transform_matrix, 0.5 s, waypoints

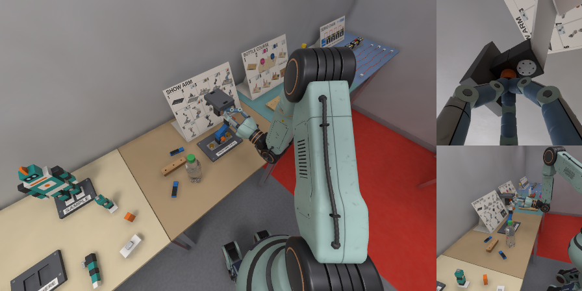R 538 -9 272, 88 45 15, -34 81 -48, 0, tips 0 -7 146, 5 3 146, -6 2 147. Base. Camera 42 188 780, 55 -18 -82, -30 -95 0
matrix: 0.332 -0.336 0.881 0.538 -0.370 0.813 0.450 -0.009 -0.868 -0.476 0.145 0.272; gripper: 0.000; thumb: 0.000 -0.007 0.146; index: 0.005 0.003 0.146; middle: -0.006 0.002 0.147
base: 0.000 0.000 0.000

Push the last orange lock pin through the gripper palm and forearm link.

matrix: 0.332 -0.337 0.881 0.506 -0.370 0.812 0.450 -0.022 -0.868 -0.476 0.145 0.273; gripper: 0.013; thumb: 0.000 0.009 0.137; index: -0.015 -0.008 0.132; middle: 0.016 -0.009 0.132
